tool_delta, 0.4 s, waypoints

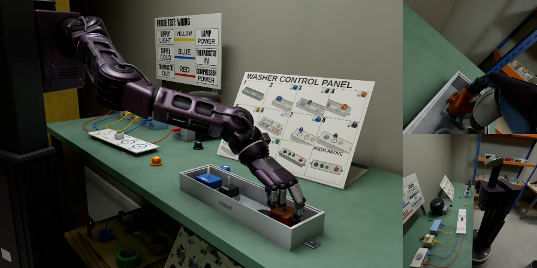R 166 338 649, 14 99 -9, 63 -15 -77, 38, tips 13 15 104, 20 65 105, 6 65 105, -9 36 47, -18 35 43. Base. Camera 380, 0 26 96, 100 0 0

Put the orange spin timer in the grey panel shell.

R503502508504495499485t503535488i498483497m499481494r500499500l500500500 B500500500
